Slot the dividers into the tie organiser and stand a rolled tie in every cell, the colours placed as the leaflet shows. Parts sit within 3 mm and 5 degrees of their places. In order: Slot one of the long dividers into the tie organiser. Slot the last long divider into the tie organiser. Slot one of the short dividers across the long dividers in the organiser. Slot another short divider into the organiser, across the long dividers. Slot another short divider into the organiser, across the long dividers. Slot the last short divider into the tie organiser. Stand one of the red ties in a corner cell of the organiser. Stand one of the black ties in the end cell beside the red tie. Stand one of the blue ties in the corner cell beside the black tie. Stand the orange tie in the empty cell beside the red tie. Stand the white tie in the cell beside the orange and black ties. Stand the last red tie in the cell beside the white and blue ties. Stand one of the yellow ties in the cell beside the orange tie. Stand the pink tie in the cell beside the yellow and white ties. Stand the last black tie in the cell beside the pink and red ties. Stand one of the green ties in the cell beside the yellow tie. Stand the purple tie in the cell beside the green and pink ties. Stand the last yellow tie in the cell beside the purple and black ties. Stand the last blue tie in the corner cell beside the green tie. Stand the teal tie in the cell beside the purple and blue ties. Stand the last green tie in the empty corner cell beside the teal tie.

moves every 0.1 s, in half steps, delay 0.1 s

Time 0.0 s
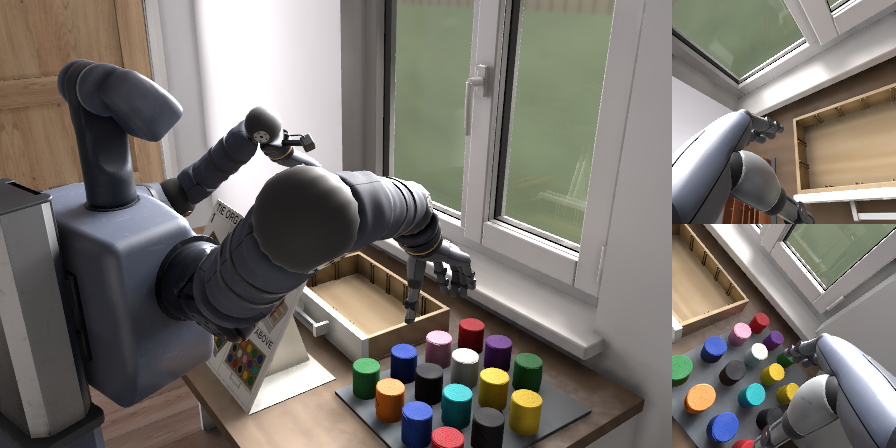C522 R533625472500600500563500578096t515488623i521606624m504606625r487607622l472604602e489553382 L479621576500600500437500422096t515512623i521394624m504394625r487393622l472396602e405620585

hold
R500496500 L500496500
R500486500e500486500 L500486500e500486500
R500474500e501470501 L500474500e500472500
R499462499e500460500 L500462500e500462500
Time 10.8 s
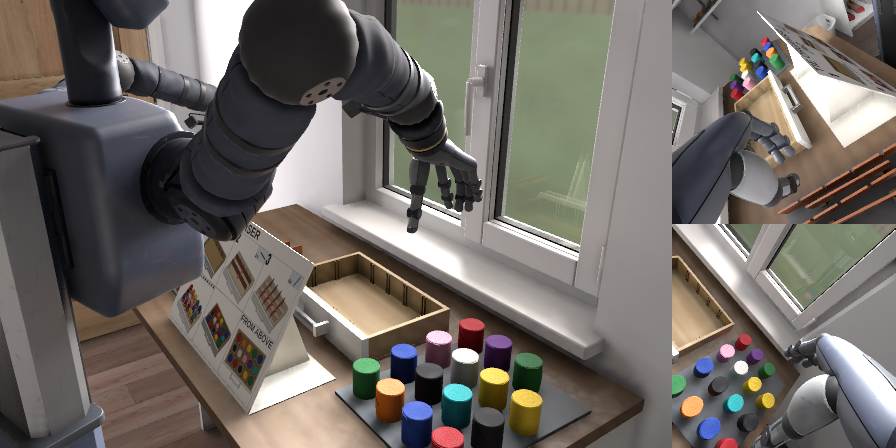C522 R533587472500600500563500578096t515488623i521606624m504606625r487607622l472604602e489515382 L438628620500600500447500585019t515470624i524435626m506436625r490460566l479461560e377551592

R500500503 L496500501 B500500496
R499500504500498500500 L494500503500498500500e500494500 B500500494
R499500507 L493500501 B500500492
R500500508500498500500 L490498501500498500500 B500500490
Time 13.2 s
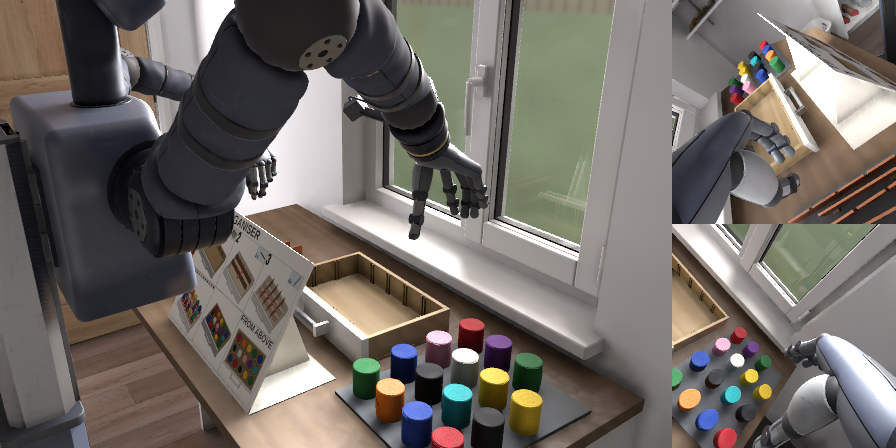C522 R533588466500600500567500575096t515488623i521606624m504606625r487607622l472604602e489508379 L445628618500600500450500587019t515470624i524435626m506436625r490460566l479461560e378551599

R497500541500490500500 L450500510500490500500 B500500477
R498500539502490501500 L448498510500492500500 B500500478
R499500539502492501500 L450500512500492500500 B500500478
R498500539500492500500 L453500512500492500500 B500500479
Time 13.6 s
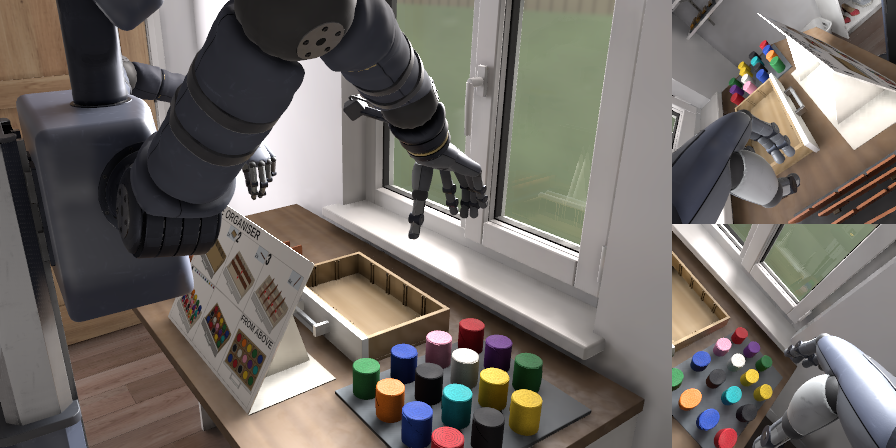C522 R533587467500600500566500575096t515488623i521606624m504606625r487607622l472604602e489506381 L445628618500600500450500587019t515470624i524435626m506436625r490460566l479461560e376554600

R497498538501492498500 L456500512500492500500 B500500480
R498498536501492498500 L455500510499492502500 B500500481
R498500533500492500500 L456500508499492502500 B500500482
R499500532502492501500 L460498509500492500500 B500500483
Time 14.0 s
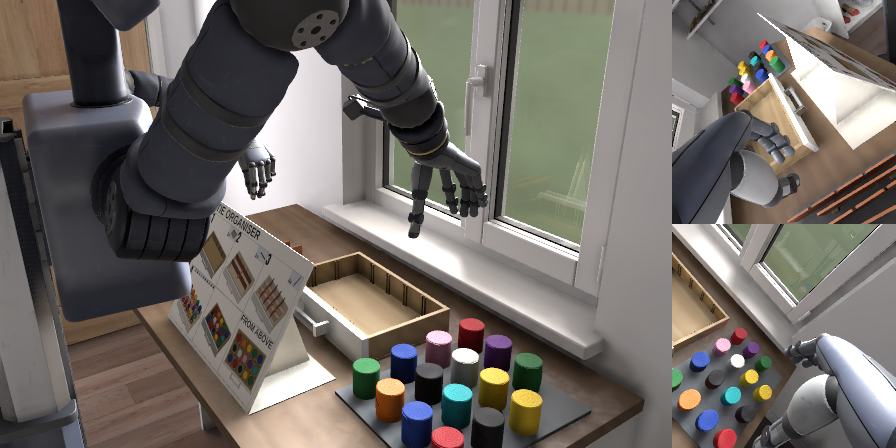C522 R533587467500600499566500575096t515488623i521606624m504606625r487607622l472604602e488504382 L444628618500600500450500587019t515470624i524435626m506436625r490460566l479461560e374559599

R497500531502492501500 L462500510500492500500 B500500485
R497500528500494500500 L463500508500494500500 B500500486
R499500527500494500500 L466500508500494500500 B500500487
R498498525500494500500 L470500507499494502500 B500500488
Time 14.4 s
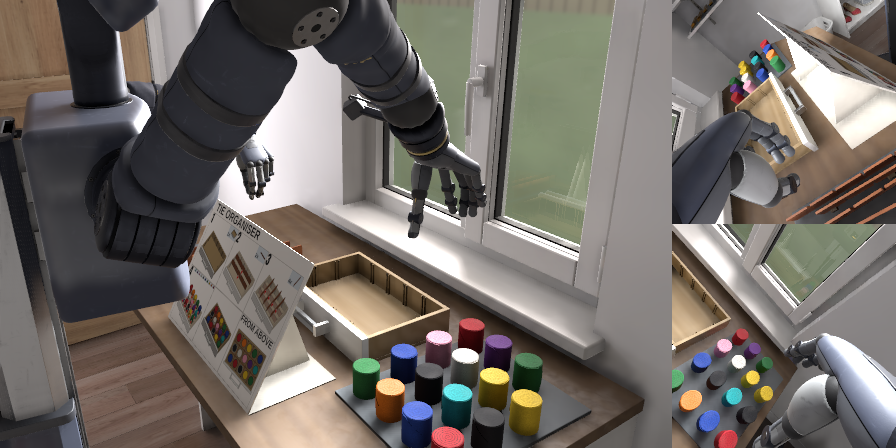C522 R533587468500600500566500575096t515488623i521606624m504606625r487607622l472604602e488504383 L443628619500600500450500586019t515470624i524435626m506436625r490460566l479461560e371566598

R497500522500496500500 L474500504499496502500 B500500490
R501500519500496500500 L475498505500496500500e478530489 B500500492
R499500516500496500500 L477500506500496500500 B500500494
R498500516500496500500 L482500503500496500500 B500500495
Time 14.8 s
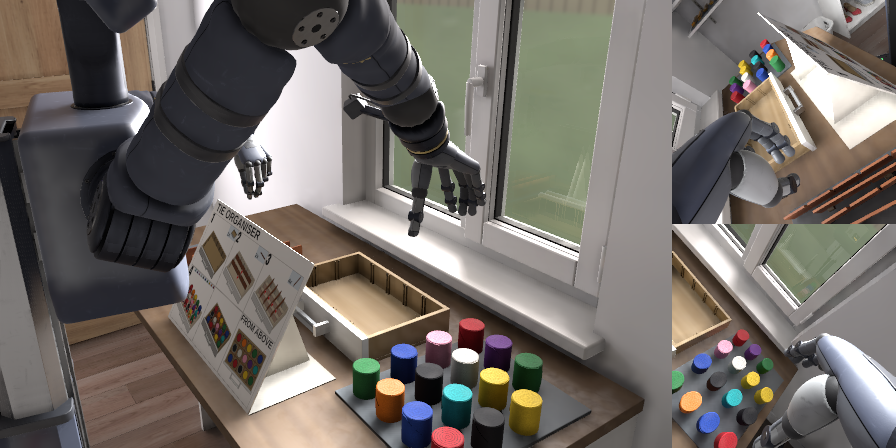C522 R533588469500600500565501576096t515488623i521606624m504606625r487607622l472604602e488504384 L442628619500600500449500586019t515470624i524435626m506436625r490460566l479461560e370572597

R499500512 L485500502 B500500496
R500500508502498501500 L489500503500498500500
R500500506 L491500502
R501500504500498500500 L492500500
